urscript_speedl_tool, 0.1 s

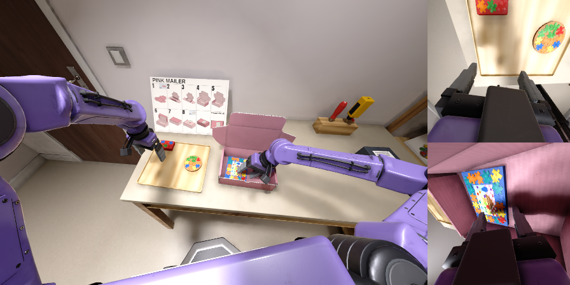R 146 584 312, -46 88 8, 87 47 -15, 59. L -260 491 348, 0 100 -1, 94 0 -33, 94. Base. Camera 619, 0 77 64, 100 0 0

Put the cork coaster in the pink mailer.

speedl(in_tool([-0.001, 0.021, -0.008, -0.01, -0.02, 0.01]), a=5) # right
rq_move(94) # right
speedl(in_tool([0.000, 0.000, 0.000, 0.00, 0.00, 0.00]), a=5) # left
rq_move(1) # left
set_base([0.000, 0.000, 0.00])
